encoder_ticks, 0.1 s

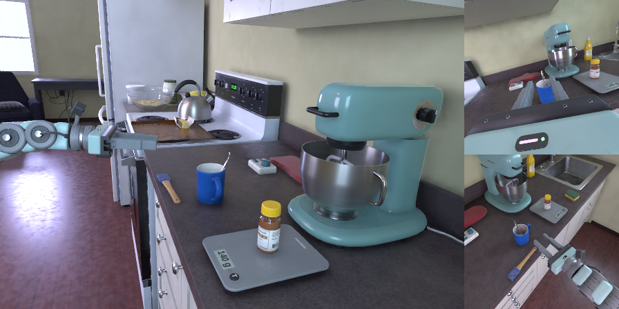R joints 3 -3 4 32 -13 -12 19, 696 -81 170, 98 -18 -7, -18 -98 1, 40. Torso joints 458. Base. Camera 607 -891 406, 34 89 -31, 94 -35 5
2086,2015,2091,2410,1899,1916,2260,40,458,0,0,2048

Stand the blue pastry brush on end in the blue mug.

1999,2034,2004,2420,1692,1851,2246,40,458,0,0,2048
